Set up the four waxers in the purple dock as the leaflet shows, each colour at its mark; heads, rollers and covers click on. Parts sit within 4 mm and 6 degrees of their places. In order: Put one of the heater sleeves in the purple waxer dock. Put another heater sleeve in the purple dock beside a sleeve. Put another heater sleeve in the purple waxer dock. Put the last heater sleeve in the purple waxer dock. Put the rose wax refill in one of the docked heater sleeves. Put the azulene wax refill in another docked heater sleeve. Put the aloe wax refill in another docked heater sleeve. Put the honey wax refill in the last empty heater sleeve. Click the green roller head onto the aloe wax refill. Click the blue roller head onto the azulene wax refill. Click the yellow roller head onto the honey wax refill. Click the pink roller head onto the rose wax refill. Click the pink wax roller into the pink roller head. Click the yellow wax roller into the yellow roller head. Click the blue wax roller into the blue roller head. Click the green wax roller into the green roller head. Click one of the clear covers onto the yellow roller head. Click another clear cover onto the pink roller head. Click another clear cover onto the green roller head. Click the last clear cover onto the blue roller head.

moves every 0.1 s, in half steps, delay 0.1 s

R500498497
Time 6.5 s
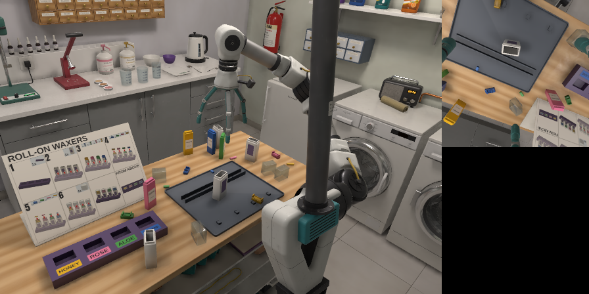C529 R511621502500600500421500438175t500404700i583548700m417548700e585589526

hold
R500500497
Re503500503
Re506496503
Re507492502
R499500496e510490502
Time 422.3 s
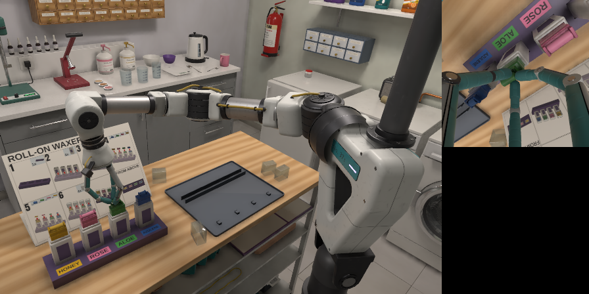C529 R430658438510599508413505548007t500488699i505503697m491505698e492596488

R504500498
R504500498
hold
R501500499
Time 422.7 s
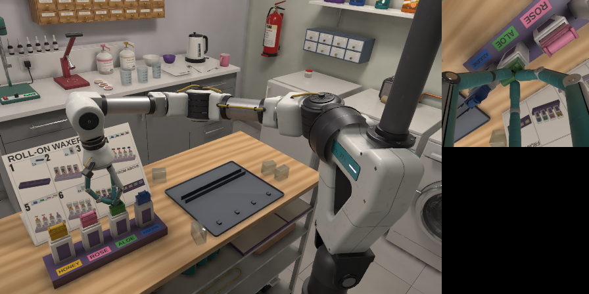C529 R430658438510599508413505548007t500488699i505503697m491505698e492596489

R501500499
R501502499
hold
R503502497
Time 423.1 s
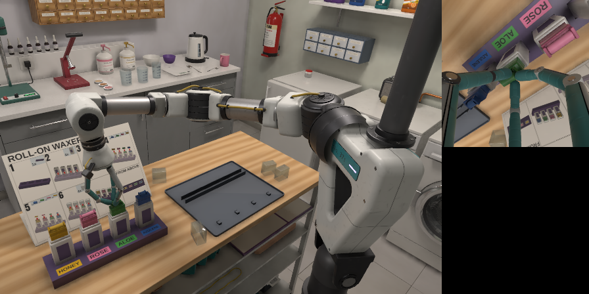C529 R430659438510599508413505548006t500488699i505503697m491505698e492597488

hold
R504502498t500505499i500499500m505495498
R503498500t500506498i498498499m507494497
hold
Rt499506498m508493497
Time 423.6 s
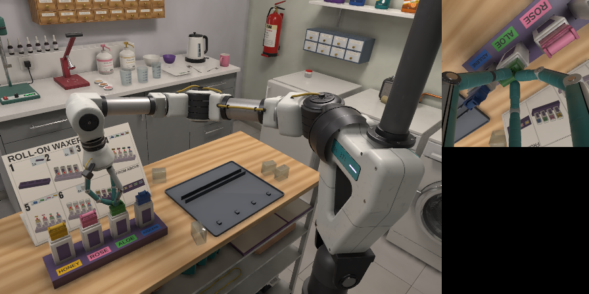C529 R430659438510599508413505548006t500488699i505503696m491505698e492597488

hold
R503496497
hold
Rt500503499i499499500m504496498
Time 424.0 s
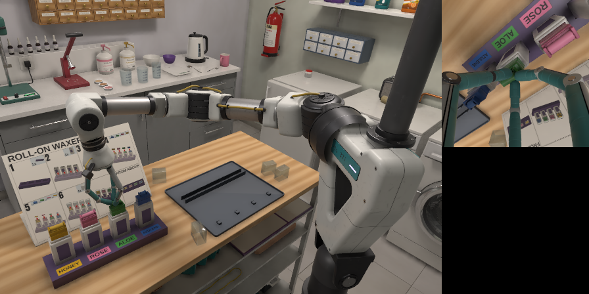C529 R430659438510599508413505548006t500488699i505503696m491504698e492597488

Rt500501500i499500500m500499500
R504498498t500499500i501500500m499500500
hold
Ri501500500
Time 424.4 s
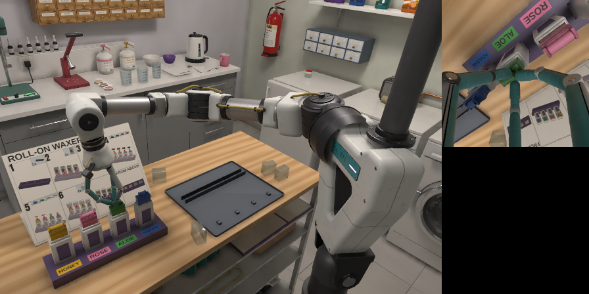C529 R430659438510599508413505548007t500487699i505503697m490505699e492597488

Rt500499500i501501500m500500499
Rt500497500i504502500m497502500
Rt500496500i504503500
Rt500499499i504503500m498501500
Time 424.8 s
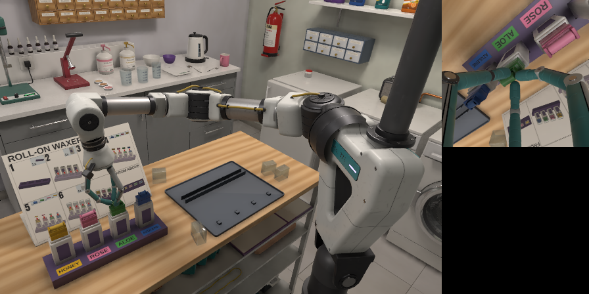C529 R430659438510599508413505548010t500485699i506504696m489506698e492597489

R503498497t500500501i504502501m498501500
Ri504502502m498502500
Rt500499501i504502503m498502501
R504498498499498501500i503502502
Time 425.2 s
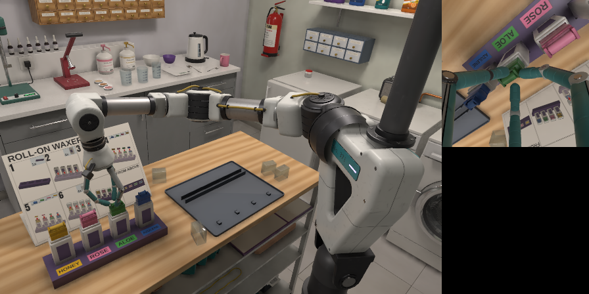C529 R430659438510599508413505548018t500483699i512507697m486508699e492597489

R504496498496492504500t500499500i502501501
R507494498493488507500
R507494498492484509500
R508496500490484508500
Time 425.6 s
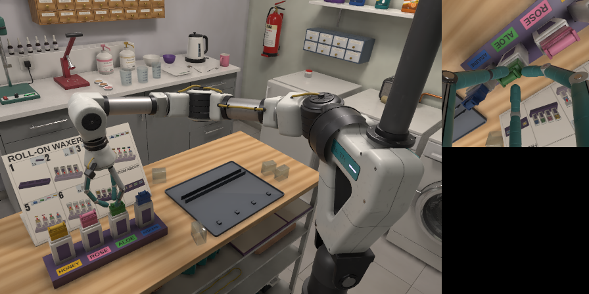C529 R430659438507600506411504545022t500483700i515508699m485509699e493597490

R507498498490486508500
R507498498492488506500
R506498497495492506500
R504498498497494503500
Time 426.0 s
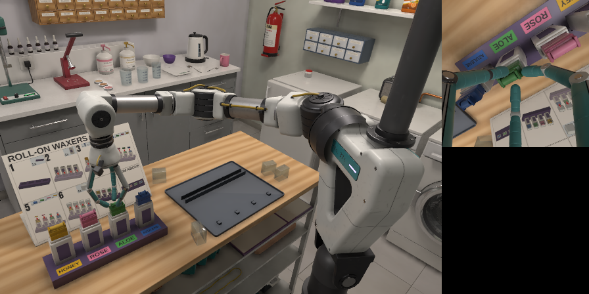C529 R431659438502600501407501537022t500483700i515509699m485509699e496598495

hold
hold
hold
Rt500505500i496498500m504498500
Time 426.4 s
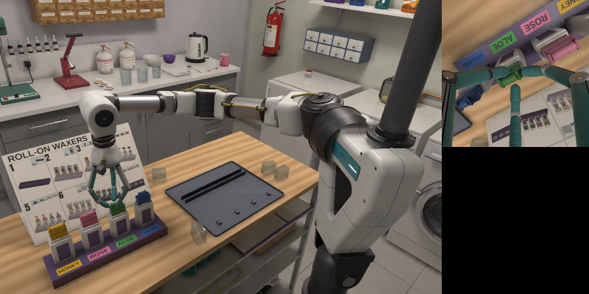C529 R431659438501600500406501534022t500483700i515509699m485509699e497598496

hold
Rt500505500i496498500m504498500
Rt500503499i496498499m504497499
Rt500501500i499499500m501499500
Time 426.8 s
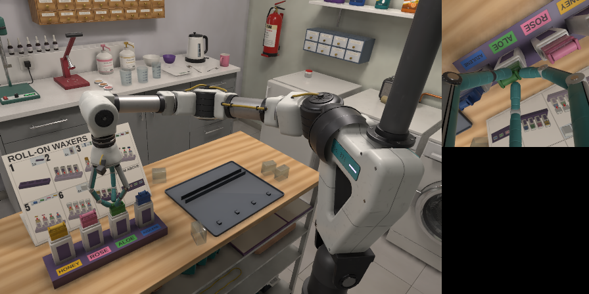C529 R431659438501600500406501534012t500488700i511506699m489507699e497598496

hold
hold
hold
hold
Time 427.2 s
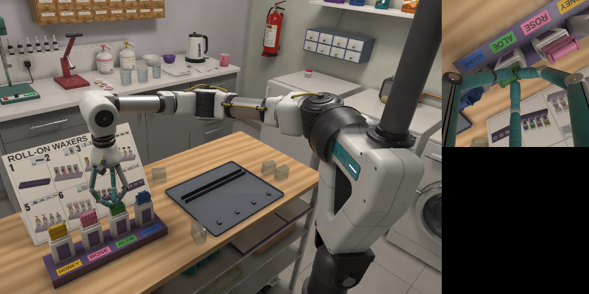C529 R431659438501600500406501534010t500489700i510506699m490506699e497598496

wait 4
R503498497
R503500497
hold
R501500499
R501500499
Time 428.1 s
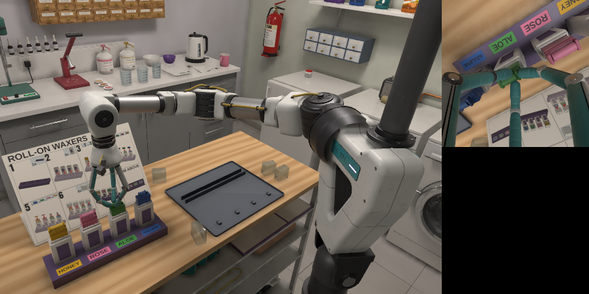C529 R431659437501600500406501534010t500489700i510506699m490506699e497598496

hold
R503502497
hold
R503502497
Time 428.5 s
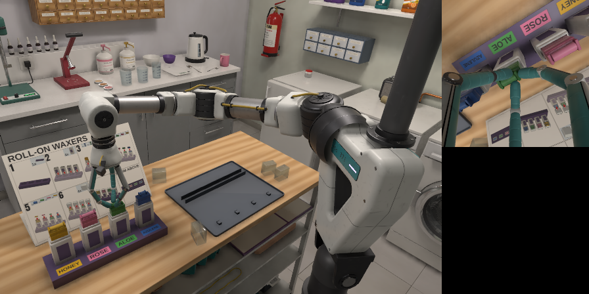C529 R431660437501600500406501534010t500489700i510506699m490506699e497598496

hold
R503502500
R503502500
Rm501499501
R503504497
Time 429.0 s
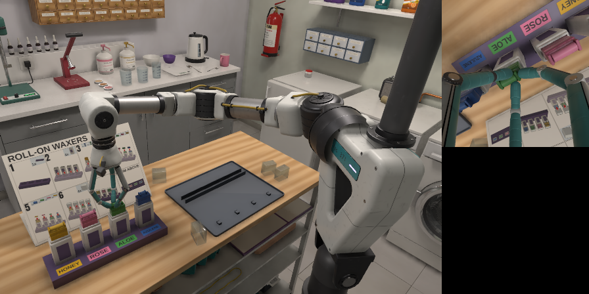C529 R431660438501600500406501534011t500488700i510506699m490506699e497598496

hold
R503506497
hold
R501498499
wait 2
Rm501499500
